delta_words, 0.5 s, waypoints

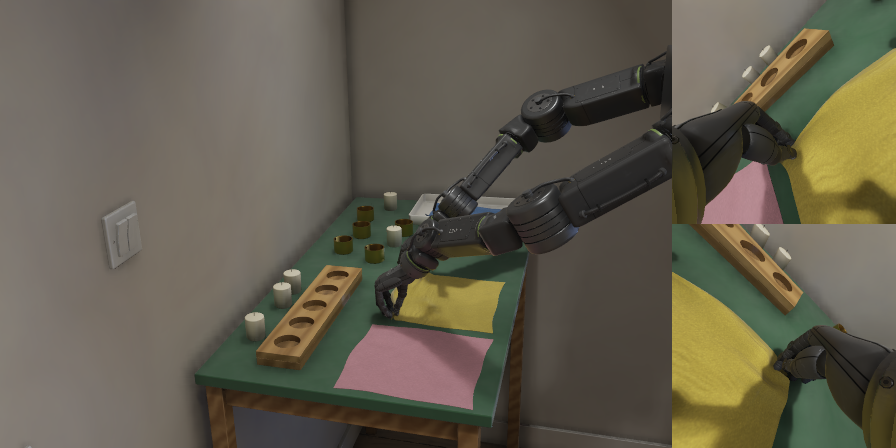R 152 738 1626, -1 100 0, -95 -1 32, 0, tips 11 51 100, 18 43 103, 3 52 104, -11 46 102, -23 47 92. L 86 735 1441, -1 100 1, 95 1 -32, 0, tips 12 -31 106, 18 -42 105, 3 -41 107, -11 -38 102, -23 -40 92. Base. Camera 749, -2 35 94, 100 5 0

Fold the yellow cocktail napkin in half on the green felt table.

R left 4 up 20 away 1 tipaway 0 open 36t501464505i500521502m500514501r500518500l500521500 L right 1 down 4 near 1 tipaway 0t505464480i497519490m502512493r500500500l500500500 B500500500
